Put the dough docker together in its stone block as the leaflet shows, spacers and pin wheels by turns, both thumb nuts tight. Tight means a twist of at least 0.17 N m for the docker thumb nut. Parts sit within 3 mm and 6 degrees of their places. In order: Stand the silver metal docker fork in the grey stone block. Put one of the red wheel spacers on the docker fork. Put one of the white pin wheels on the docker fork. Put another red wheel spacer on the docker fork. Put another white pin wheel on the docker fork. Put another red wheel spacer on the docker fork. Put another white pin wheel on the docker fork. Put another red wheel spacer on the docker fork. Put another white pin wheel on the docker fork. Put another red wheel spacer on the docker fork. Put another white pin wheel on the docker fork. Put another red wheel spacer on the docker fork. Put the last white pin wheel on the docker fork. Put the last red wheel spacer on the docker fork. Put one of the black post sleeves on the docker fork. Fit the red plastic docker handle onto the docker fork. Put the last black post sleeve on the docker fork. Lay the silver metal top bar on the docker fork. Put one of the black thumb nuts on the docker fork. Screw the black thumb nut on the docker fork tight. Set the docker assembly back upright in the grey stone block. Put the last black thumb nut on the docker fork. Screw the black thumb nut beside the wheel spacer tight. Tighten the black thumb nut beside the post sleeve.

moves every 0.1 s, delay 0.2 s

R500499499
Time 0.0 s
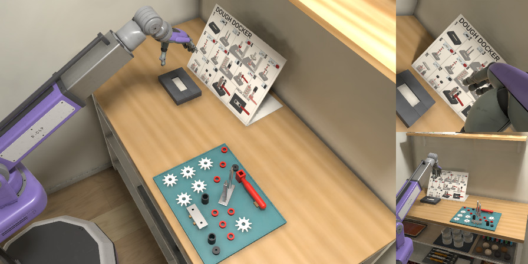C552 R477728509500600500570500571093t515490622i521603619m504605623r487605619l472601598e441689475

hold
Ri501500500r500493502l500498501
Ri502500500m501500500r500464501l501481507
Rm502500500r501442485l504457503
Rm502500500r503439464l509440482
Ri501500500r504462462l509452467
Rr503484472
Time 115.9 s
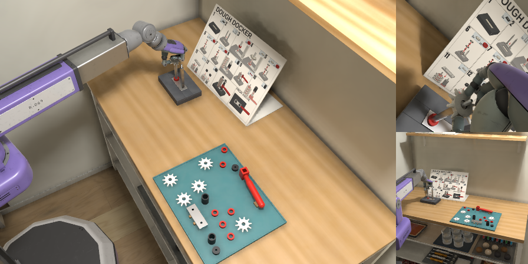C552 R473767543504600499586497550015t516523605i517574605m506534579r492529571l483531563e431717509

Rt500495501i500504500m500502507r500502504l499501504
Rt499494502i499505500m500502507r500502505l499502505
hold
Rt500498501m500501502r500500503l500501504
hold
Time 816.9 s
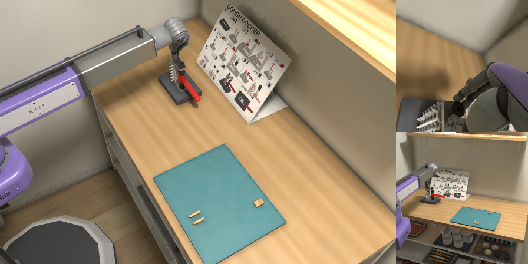C552 R474758544501600500500500600018t515531622i524564623m507563623r492529571l483530562e457709501

R499500499500525500500r500499496l500501499
R499500499500534500500
R499500499500538499500t501511497m499493498r500500497l500501499
R499500499500539499500t502512496i499495499m499493497l500500499
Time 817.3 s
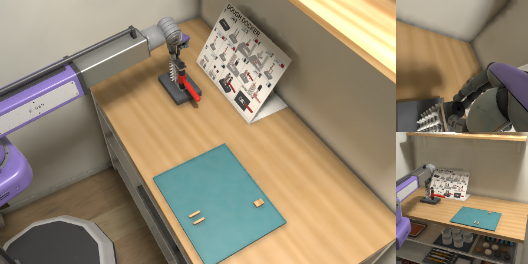C552 R474758544500600500526500596018t515531622i524564623m507563623r492528567l483530559e451709501

R500500499500539499500t502513496i499494499m499492497r500500497
R500500499500539499500
R500500499500539499500r500501498
R500500499499539500500l501501500
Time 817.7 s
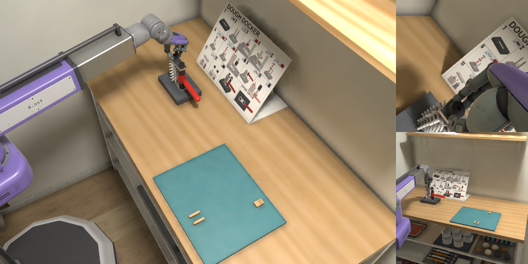C552 R474758544500600500572500569017t515531622i524564623m506562623r492528565l483531557e439709504

R500500499499540500500
R500500499499540499500
R500500499499540499500
R501500499499539500500
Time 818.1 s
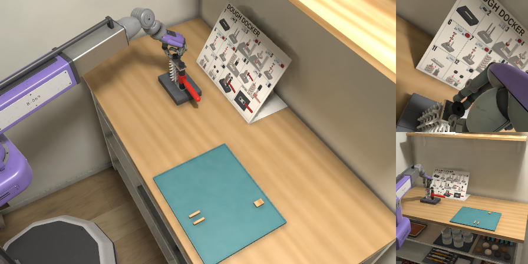C552 R474758544500600500598500521017t515531622i524564623m506562623r492529564l483531557e431709514

R501500499499539500500
R500500499499539500500
R500500499499539500500
R500500499499540500500
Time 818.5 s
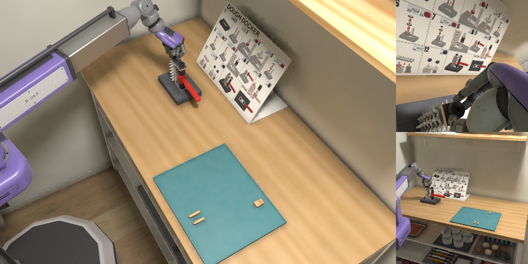C552 R474758544500600500594500467017t515531622i524563623m506562623r493529564l483531557e430709528

R501500499499540500500
R501500499500538501500
R501500499500531501500
R501500499499523501500
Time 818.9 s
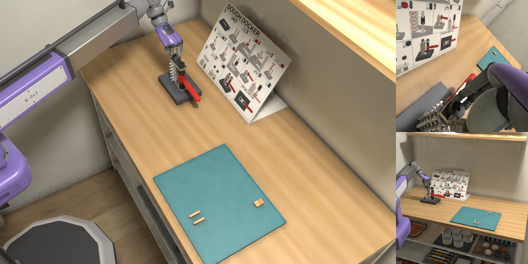C552 R474758544500600500563500423017t515531622i524563623m506562623r493529564l483531557e436709542

R500500498499514501500
hold
hold
hold
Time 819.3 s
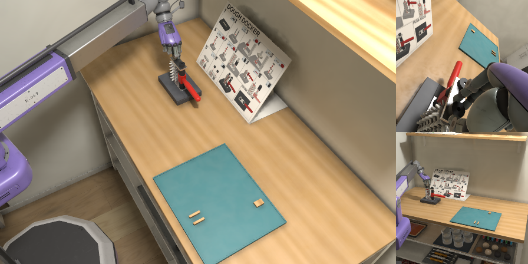C552 R474758544499600499539500408017t515531622i524563623m506562623r493529564l483531557e444709549

Rt501507498i500497499m500497499
Rt500501500i500501500m500501500r500500499
Rt500499500r500500501
Rm500501500r499500500
Rt500499500i500501500m500501500r500500499
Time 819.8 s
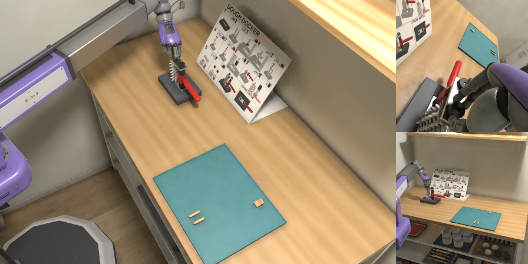C552 R474758544499600499539500408019t515529622i524564623m505563623r493529564l483531557e444709549

R500499499i500502500m500501500r500500499
Rt501495500i500505500m500505500r500500501l500500501
Rt501493500i500506500m500507500r500500505l499501504
Rt500496500r499501509l499500506
Rm501503500l500500509
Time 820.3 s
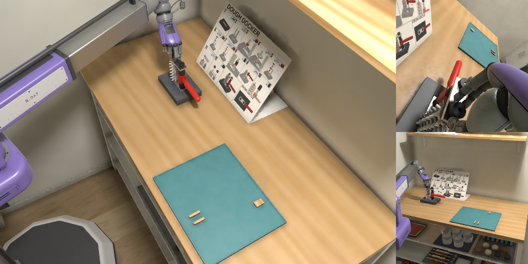C552 R474758544499600499539500408026t515526622i524568623m506567623r493529565l483531557e444709549

Rr499502507l500501507
Rr499502505l500501506
Rr500501503l500501502
Rl500500502
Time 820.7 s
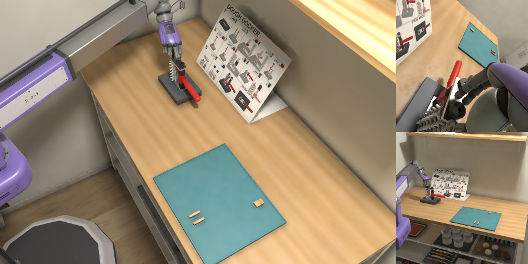C552 R474758544499600499539500408033t515523622i524571623m506571623r492530575l482532566e444709549

Rl500500502
Rl500500503
Rl500500502
R500499499500499500500
R500499499500493500500
R500499499500484500500
R500498498501469500500
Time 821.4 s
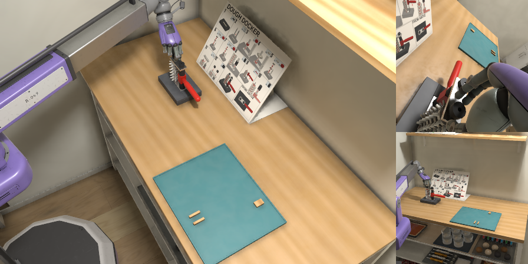C552 R474758544499600499541500409033t515523622i524571623m506571623r492531578l482532570e444709549

R500498498501457500500
R499498498501451499500
R499498498500449499500
R499498498500449499500
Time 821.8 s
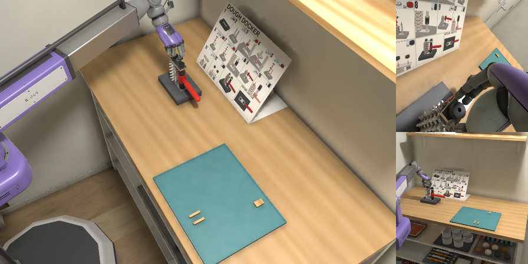C552 R474758544498600499577501436033t515523622i524571623m507571623r492531578l482532570e437709542

R499499498501449500500
R500499498501449500500
R500499498502448500500
R500498498502449500500
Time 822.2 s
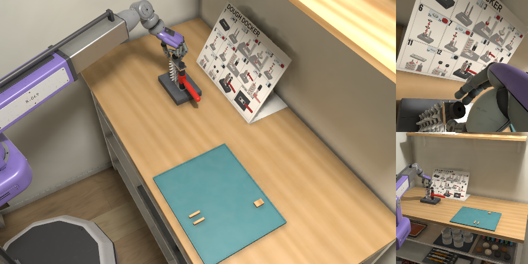C552 R474758544499600498600501503033t515523622i524571623m507571623r492531578l482532570e430709524

R501498498502448500500
R501498498502448500500
R501499498502449500500
R500499498501449500500
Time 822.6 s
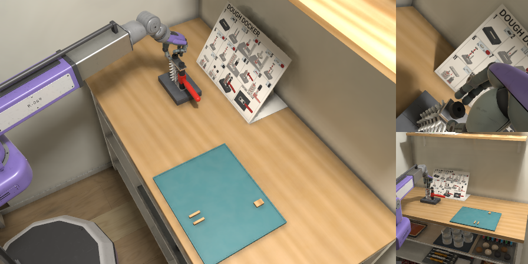C552 R474758544500600498573501568033t515523622i524571623m507571623r492531578l482532570e435709508

R501499499501449501500
R501500499501449501500
R501500499501450501500
R500499499501459501500
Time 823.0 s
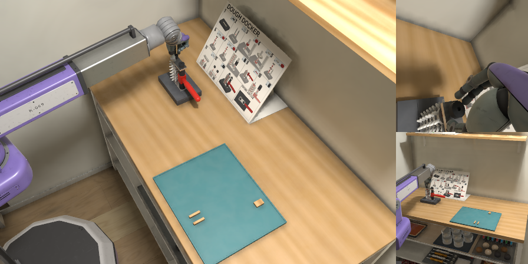C552 R474758544502600499511501599033t515523622i524571623m507571623r492531578l482532570e451709501

R500498499501469502500
R499498498500483502500
R499499498500493501500
hold
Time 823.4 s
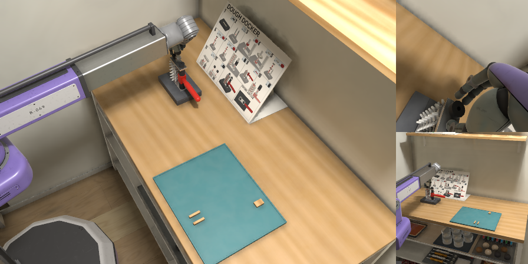C552 R474758544502600501460500592033t515523622i524571623m507571623r492531578l482532570e466709505

R500499499
hold
Rt500505500i500497500m500496500
Rt500506500i500495500m500494500
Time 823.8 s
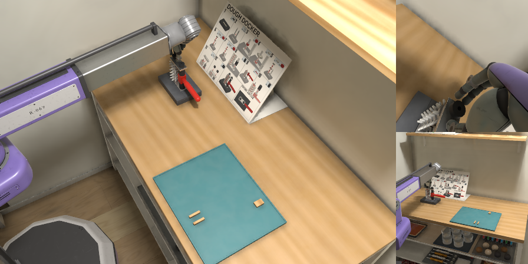C552 R474758544501600500457500591033t515523622i524571623m507571623r492531578l482532570e468709505

Rt500506500i500495500m500494500
Rt500505500i500495500m500494500
Rt500505500i500495500m500494500
Rt500502500i500494500m500499500
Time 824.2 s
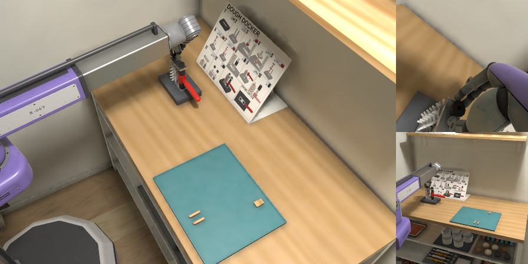C552 R474758544501600500458500591021t515529622i524566623m507565623r492531578l482532570e468709505

Rt500504498i500498499m500497498
Rt501509496i499496499m499495497r500499497l501500498
Rt501512496i499496499m499494498r500499496l501499496
Rt501509497m500495498r500499496l502499496
Rr500499496l502499496
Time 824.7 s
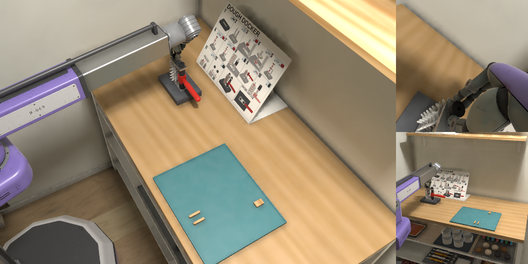C552 R474758544501600500458500591018t515530622i524564623m506563623r492531578l482532570e468709505

R499498499500501500500r500499496l501499496
R499499499500507500500r500499496l501499496
R499499499500516500500r500499496l501500496
R499499499500527500500r500499496
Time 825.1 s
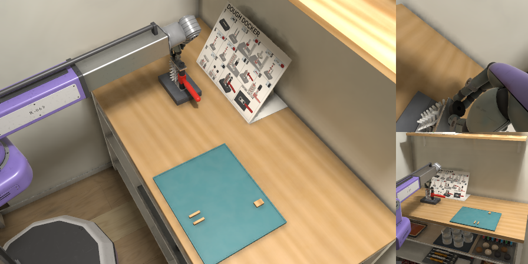C552 R474758544501600500458500591018t515531622i524564623m507563623r492530573l484531564e468709505

R499499499500536500500r500499496l500500498
R499499499500540499500t502510497i499495499m499494498r500499496l500500498
R500499499500542499500t502512497r500500496
R500498499500542499500t502512496i499494499l500501498
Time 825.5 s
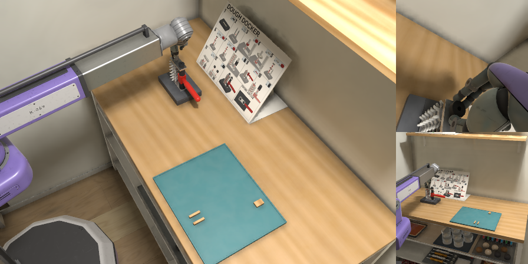C552 R474758544500600500490500600018t514531622i524564623m507563623r492528569l484530560e460709502

R500498499500542499500m500494498r500500497
R499498499500542499500
R499499499500542499500r500501497
R499499500500542499500
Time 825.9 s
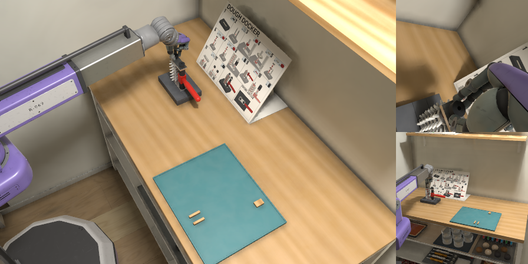C552 R474758544500600499547501588017t515531622i524564623m506563623r492528565l483531557e445709502

R500498499500542499500
R500498499500543499500
R500499500499542499500
R500499500499542499500
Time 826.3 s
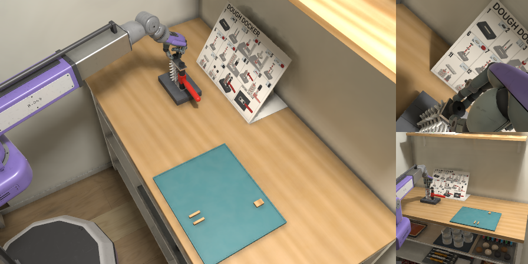C552 R474758544499600499588501548017t514531622i524564623m506563623r492529564l483531556e433709510

R500499499499542499500
R500499499499542500500
R500499499499543500500
R500499499499542500500
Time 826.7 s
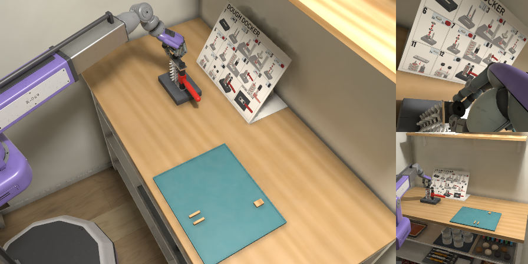C552 R474758544500600500600500491017t514531622i524564623m506563623r492529564l483531556e429709523

R500499499499542500500t503512497
R500499499499542500500
R501498498499540501500
R501498498499534501500
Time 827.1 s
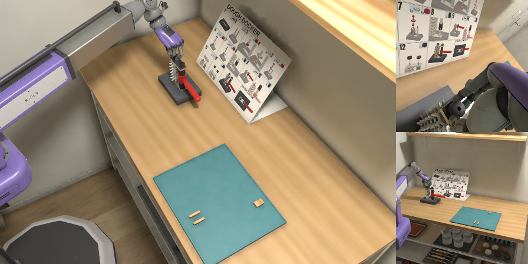C552 R474758544500600500578500437017t514531622i524564623m506563623r492529564l483531556e434709539

R501499498499525501500
R500499498499514500500
hold
R500499499500501501500
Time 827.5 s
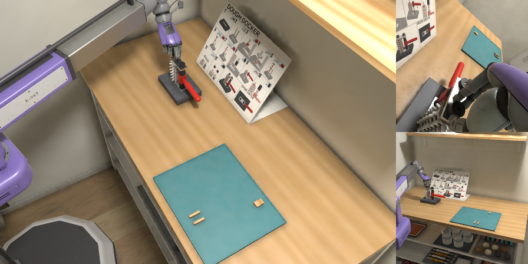C552 R474758544499600500541500409017t515531622i524564623m506563623r492529564l483531556e444709548

hold
hold
Rt503511496m500495498
Rt501505498i499498499m500498499r500500499
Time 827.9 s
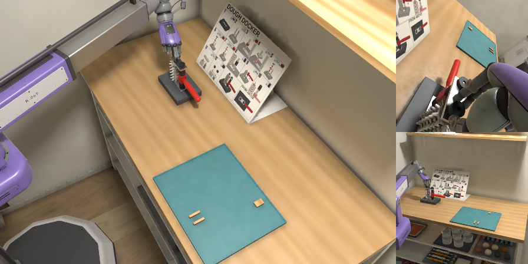C552 R474758544499600499536500407017t515531622i524564623m506563623r492529564l483531556e445709549

Rt499500500i500501500m500501500r501500500
Rt500499500r499500500
Ri500501500m500501500r499500500
Rt501499500i500501500m500501500
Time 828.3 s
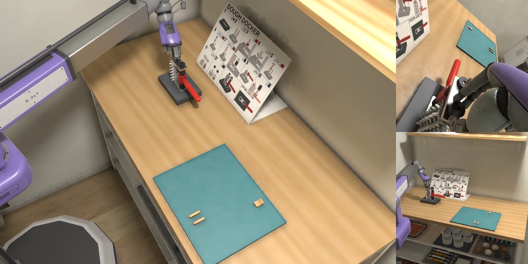C552 R474758544499600499536500407019t515530622i524564623m506563623r493529564l483531556e445709549

Rt500499500i500502500m500502500
Rt501495500i500505500m500506500r500500502l500500502
Rt500494500i500506500m500506500r500499505
Rt500496500i500504500r499501509l500500506
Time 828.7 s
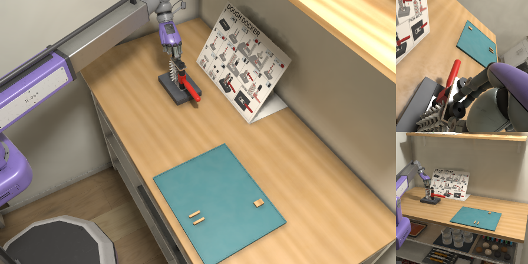C552 R474758544499600499536500407023t515528622i524566623m506566623r492529564l483531557e445709549

Rt500499500m500502500l500501510
Rr499502508
Rr500501503l500500505
Rr500501503l500500504
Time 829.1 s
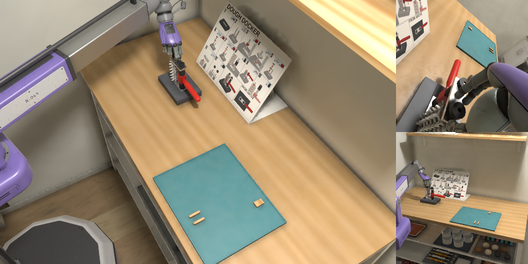C552 R474758544499600499536500407033t515523622i524571623m506571623r491530573l483531565e445709549

Rl500501502
Rl500501502
Rl500501502
hold
R500499498500498500500
R500498498500492500500
R499498499500482500500
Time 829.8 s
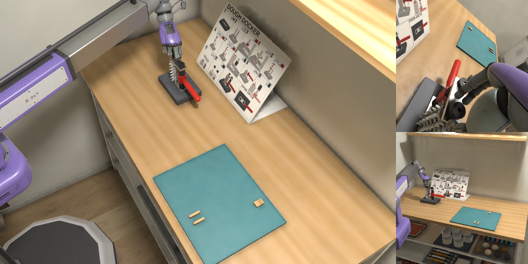C552 R474758544499600499537500407033t515523622i524571623m506571623r491531578l482532570e445709549

R499499499501467500500
R499499499501455500500
R499498498500450499500
R500498499500449499500
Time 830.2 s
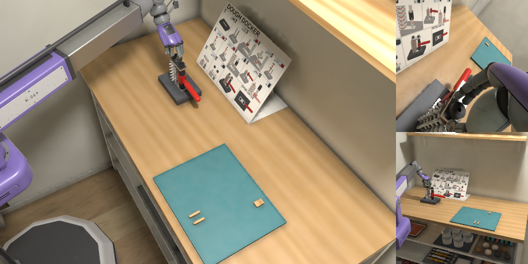C552 R474758544498600499565501424033t515523622i524571623m506571623r491531578l482532570e440709545

R500499498501448499500
R500499498501448500500
R499499498501449500500
R500499498502449500500
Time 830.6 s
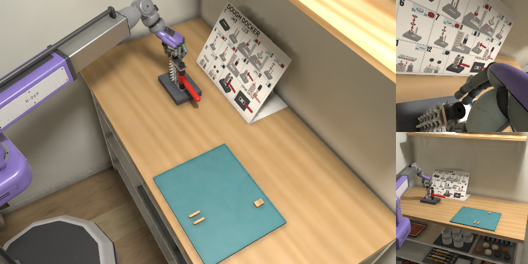C552 R474758544499600498599500486033t515523622i524571623m506571623r491531578l482532570e430709528

R500499498502449500500
R500498498502449500500
R500498498502448500500
R501498498501448500500
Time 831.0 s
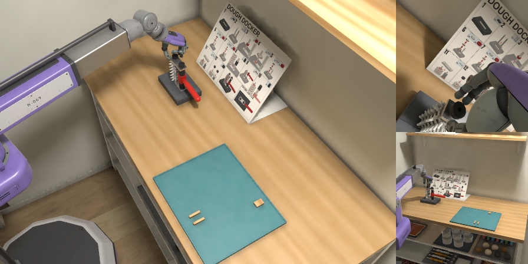C552 R474758544500600498584501554033t515523622i524571623m506571623r491531578l482532570e433709511

R501499498501449500500
R501499498501449501500
R500499498501448502500
R500498499501451502500
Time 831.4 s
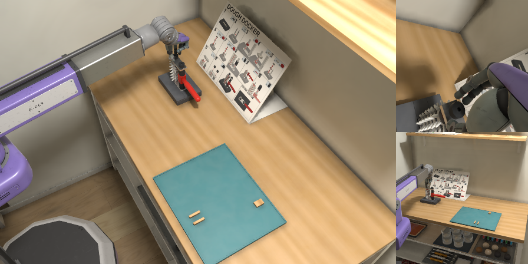C552 R474758544502600498528501596033t515523622i524571623m506571623r491531578l482532570e446709502

R500498499501460501500
R501498499501472501500
R500499499501486501500
R500499499500495501500
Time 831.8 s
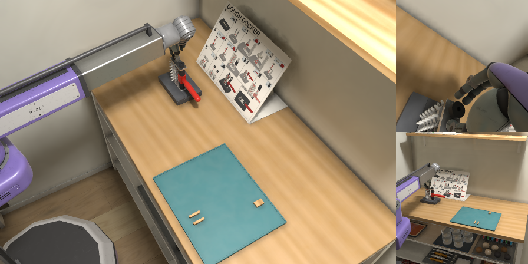C552 R474758544502600500467501594033t515523622i524571623m506571623r491531578l482532570e463709504

R499499498500499501500
hold
R500499499t500502500i500499500m500499500
Rt500505500i500495500m500495500
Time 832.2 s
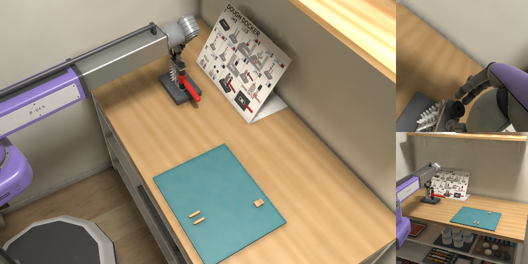C552 R474758544501600501459500591033t515523622i524571623m506571623r491531578l482532570e467709505

Rt500506500
Rt500506500i500494500m500494500
Rt500505500i500494500m500494500
Rt500505500i500494500m500494500
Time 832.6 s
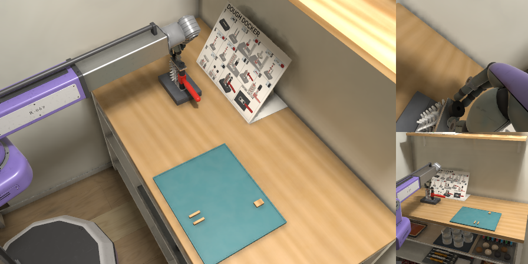C552 R474758544501600501459500591023t515528622i524567623m506567623r491531578l482532570e468709505

Rt500502499i499498499m500499499
Rt501507497i499497499m500498498r500500498l501500500
Rt501512496i499495499m500496498r500499496l501499497
Rt501514496i499493499m500494498l501499496
Rt501512496r500499496l501499496
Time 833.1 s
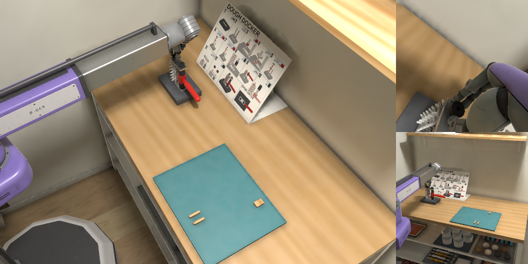C552 R474758544501600501459500591019t515530622i524564623m506564623r491531578l482532570e467709505

Rt501512496i499492499r500499496l501499496
R499499499500502500500m499494498r500499496l501500496
R499499499500509500500r500499496l501500496
R499499499500518500500i498494499r500499496l501500496
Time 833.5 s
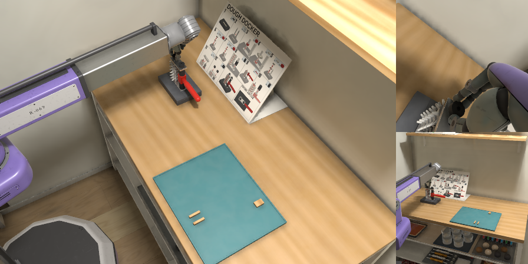C552 R474758544501600501459500591017t515531622i524564623m507563623r492530574l483531565e467709505

R499499499500529500500r500499496l501500496
R499499499500536500500t503513496r500499496
R499499499500540499500r500500496l500500498
R500499499500541499500
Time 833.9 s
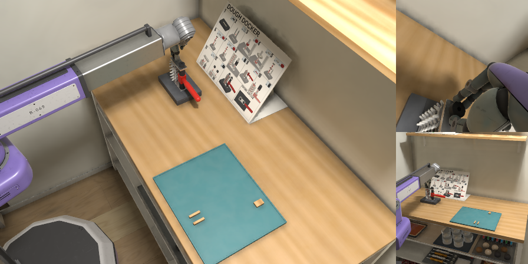C552 R474758544501600500482500598017t514531622i524563623m506563623r492529569l484531559e462709503

R499499499500542499500r500500497
R499500499500542499500
R499500499500542499500r500500497
R499499499500541499500
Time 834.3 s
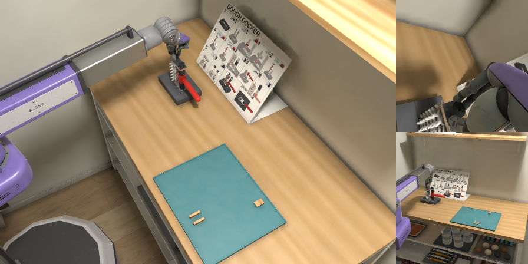C552 R474758544500600499538501593017t514531622i523563623m506563623r492528566l483531557e447709501

R499499499500541499500
R500500499500542499500
R500500499499542499500
R500499499499542500500
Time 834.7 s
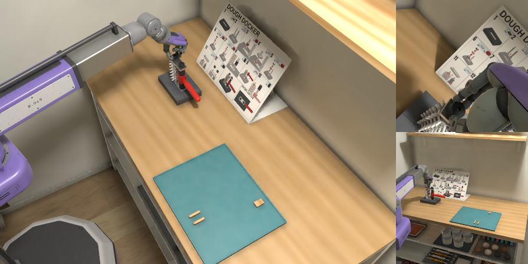C552 R474758544500600499582500557017t514531622i523563623m506563623r492528565l483531557e435709508

R500499500499542500500
R500500500499542500500
R500500499499542499500
R500499499499543500500
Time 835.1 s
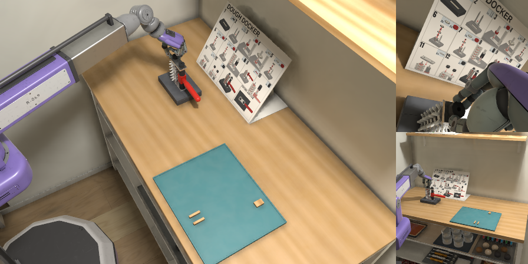C552 R474758544499600500600501502017t514531622i523563623m506563623r492528565l483531557e430709521

R500499499499542500500
R500499499499542500500
R500499499499542500500
R500499499499539501500
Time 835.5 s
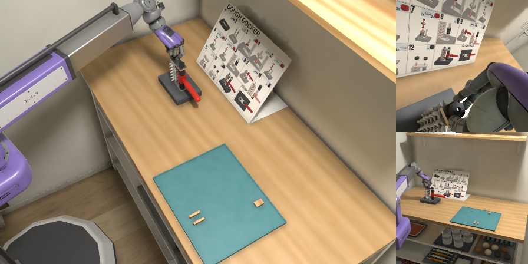C552 R474758544500600500585500447017t514531622i523563623m506563623r492528565l483531557e433709536

R500499499499532501500
R500499499499523501500
R500499498500512501500
hold
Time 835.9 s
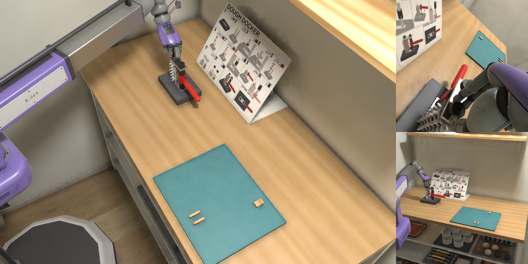C552 R474758544500600500546500411017t514531622i523563623m506563623r492528565l483531557e442709547

hold
hold
Rt502508497i500496499m500497498
Rt501502500i500499500m500499500r500500499l501500500
Rt500499500i500501500m500501500r500500499l499500500
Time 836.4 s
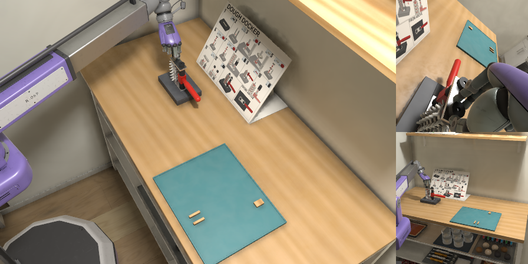C552 R474758544499600500537500407017t514530622i524563623m506563622r492528565l483531557e445709549

Rr499500500l500500501
Ri500501500m500501500r499500500l500500501
Rt500499500i500501500m500501500r501500500l501500500
Rt500497500i499504500m500504500r501500500
Rt501493500i500508500m500507500r500500503l500500505
Rt501495500i500506500r499501506
Rt501498500l499501510
Rl500500506
